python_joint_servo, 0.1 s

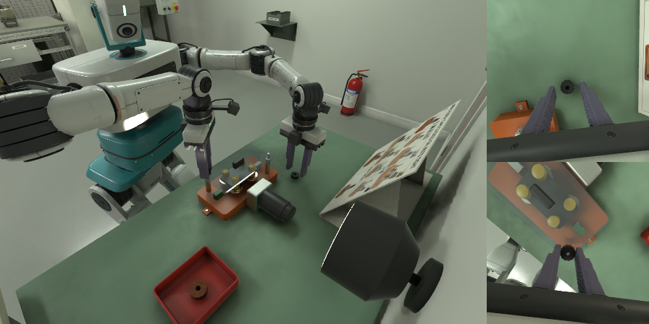R joints 116 31 -102 116 -68 83 62, 359 -90 114, -1 0 -100, 33 -94 0, 26. L joints 93 18 -93 65 -87 89 118, 571 113 40, 0 0 -100, 95 -32 0, 44. Torso joints 241. Base. Camera 692 -508 575, -35 69 -64, 89 45 -1
right.servo_j([2.031, 0.534, -1.774, 2.027, -1.189, 1.444, 1.085])
right.gripper.move(0.026)
left.servo_j([1.625, 0.317, -1.625, 1.137, -1.510, 1.555, 2.063])
left.gripper.move(0.044)
torso.move(0.241)
base.move(0.000, 0.000, 0.000)

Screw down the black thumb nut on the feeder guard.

right.servo_j([2.030, 0.534, -1.772, 2.027, -1.190, 1.445, 1.072])
right.gripper.move(0.019)
